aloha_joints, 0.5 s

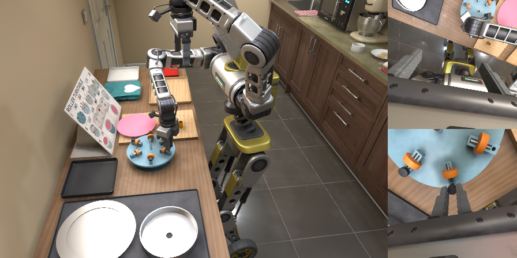R joints 97 1 -104 94 -84 76 -49, 356 72 102, 0 0 -100, -62 -78 0, 15. L joints 167 24 -122 76 -27 115 -134, 307 152 548, 0 0 -100, 0 -100 0, 110. Torso joints 445. Base. Camera 506 1025 921, -21 -77 -60, -96 26 0
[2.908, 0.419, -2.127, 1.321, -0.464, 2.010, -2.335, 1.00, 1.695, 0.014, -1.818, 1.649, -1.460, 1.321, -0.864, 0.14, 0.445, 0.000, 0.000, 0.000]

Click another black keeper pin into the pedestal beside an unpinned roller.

[2.908, 0.419, -2.127, 1.321, -0.464, 2.010, -2.335, 1.00, 1.683, 0.014, -1.830, 1.652, -1.474, 1.309, -0.859, 0.00, 0.445, 0.000, 0.000, 0.000]
